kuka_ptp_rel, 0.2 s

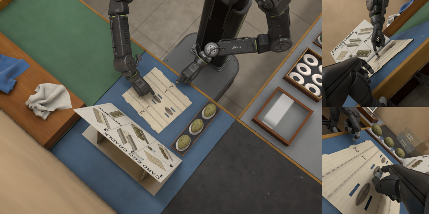R joints 58 19 -90 61 103 -42 -62, 517 -8 8, 0 1 -100, 5 100 1, 0, tips 28 66 79, 22 93 102, 5 34 54, -8 32 49, -18 31 46. L joints -17 26 -44 110 -55 -44 75, 362 90 -2, 44 -4 -90, -89 9 -44, 39, tips 12 -4 97, 13 -75 97, 5 -36 63, -9 -34 55, -18 -33 50. Torso joints 811. Base. Camera 890 391 1419, -24 -20 -95, -64 77 1

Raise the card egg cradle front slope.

R: PTP_REL {A1 0.13, A2 2.22, A3 -1.70, A4 4.94, A5 -2.21, A6 1.97, A7 3.77}
L: GRIP(38.3)
